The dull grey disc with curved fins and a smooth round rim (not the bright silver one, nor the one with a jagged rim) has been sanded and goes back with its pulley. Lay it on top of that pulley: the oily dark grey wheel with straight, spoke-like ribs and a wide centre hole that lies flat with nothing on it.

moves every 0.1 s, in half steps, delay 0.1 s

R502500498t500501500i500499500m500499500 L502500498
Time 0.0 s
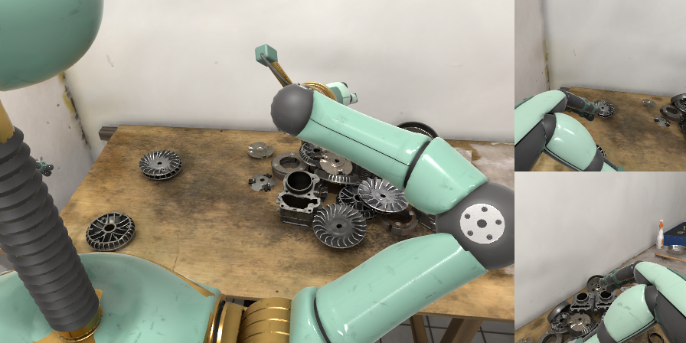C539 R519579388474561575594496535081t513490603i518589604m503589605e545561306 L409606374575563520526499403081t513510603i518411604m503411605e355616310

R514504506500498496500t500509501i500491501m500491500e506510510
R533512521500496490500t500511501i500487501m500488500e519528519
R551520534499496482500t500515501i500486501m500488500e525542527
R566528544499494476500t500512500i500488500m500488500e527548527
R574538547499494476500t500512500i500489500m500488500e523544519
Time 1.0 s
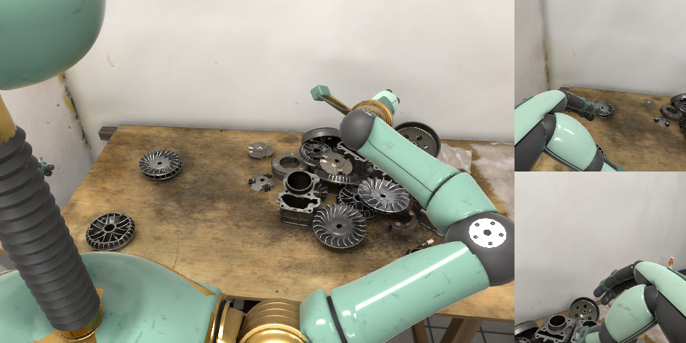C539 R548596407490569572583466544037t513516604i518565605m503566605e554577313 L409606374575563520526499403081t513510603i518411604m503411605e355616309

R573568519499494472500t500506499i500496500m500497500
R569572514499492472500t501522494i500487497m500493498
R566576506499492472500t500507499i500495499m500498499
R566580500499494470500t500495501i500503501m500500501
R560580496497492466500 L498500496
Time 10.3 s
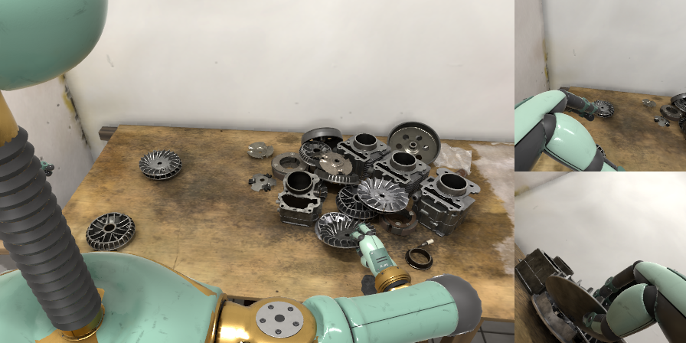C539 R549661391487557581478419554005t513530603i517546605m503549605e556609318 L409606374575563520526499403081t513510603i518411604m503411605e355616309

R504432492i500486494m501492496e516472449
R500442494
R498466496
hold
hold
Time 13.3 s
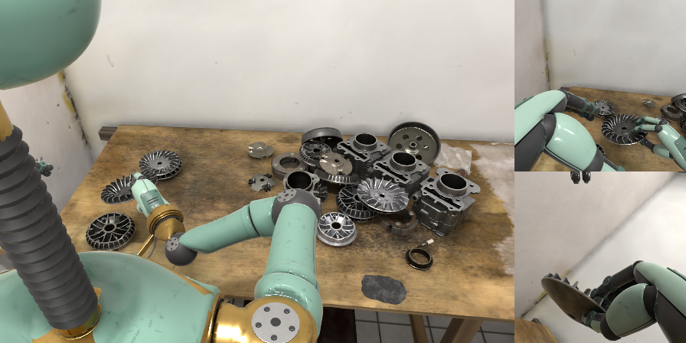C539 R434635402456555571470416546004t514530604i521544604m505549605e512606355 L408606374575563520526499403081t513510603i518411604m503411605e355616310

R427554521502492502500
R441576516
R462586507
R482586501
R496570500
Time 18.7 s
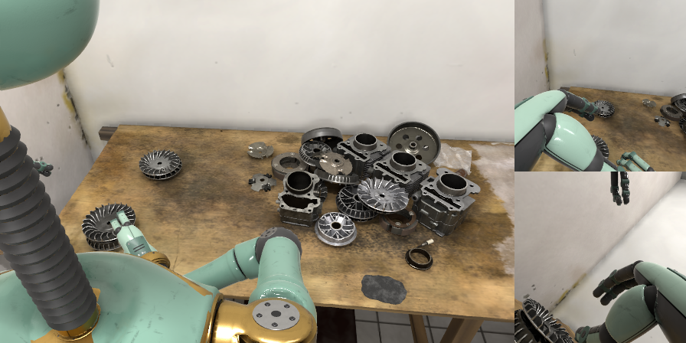C539 R428652388453554570469416544039t512514604i518566605m503565605e506623351 L408606374575563520526499403081t513510603i518411604m503411605e355615310

hold
hold
hold
hold
hold
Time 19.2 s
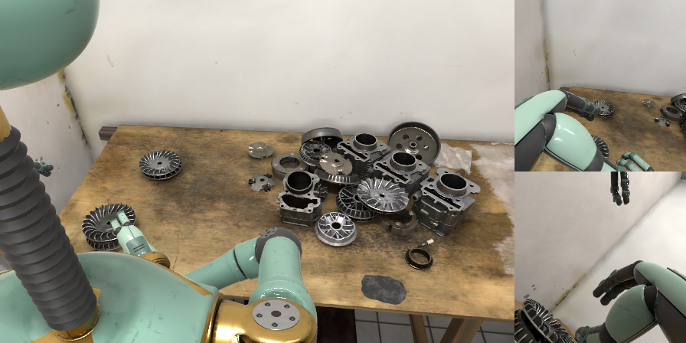C539 R428652388453554570469416544039t512514604i518566605m503565605e506623351 L408606374575563520526499403081t513510603i518411604m503411605e355615310

hold
hold
hold
hold
hold
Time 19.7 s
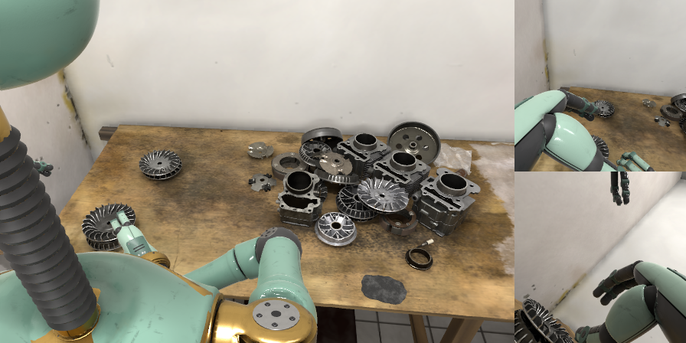C539 R428652388453554570469416544039t512514604i518566605m503565605e506623351 L408606374575563520526499403081t513510603i518411604m503411605e355615310

done
